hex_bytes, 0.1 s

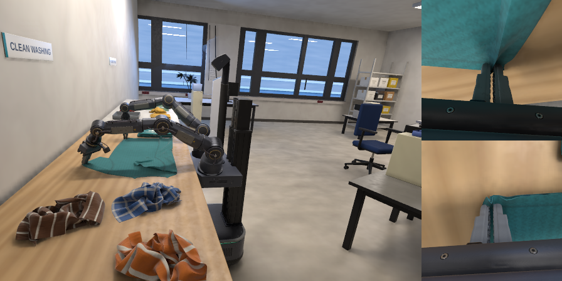R -597 503 1677, -1 100 0, 98 1 21, 4. L -640 501 1176, -45 88 15, -33 0 -94, 3. Base. Camera 1318, 2 28 96, 100 -7 0

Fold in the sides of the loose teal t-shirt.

7F78087CE8287FF800F1C7E97ED79A7F38017E7FFF800800800
